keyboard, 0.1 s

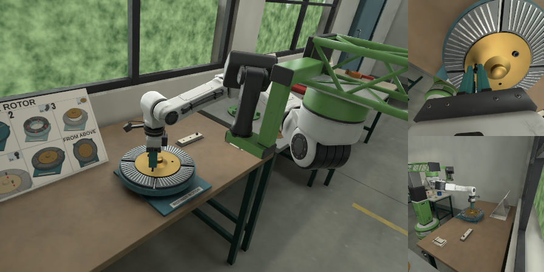R -108 597 832, 0 100 0, -15 0 99, 11. Base. Camera 700, 6 49 87, 99 -13 0

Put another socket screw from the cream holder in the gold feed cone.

> f3 x4
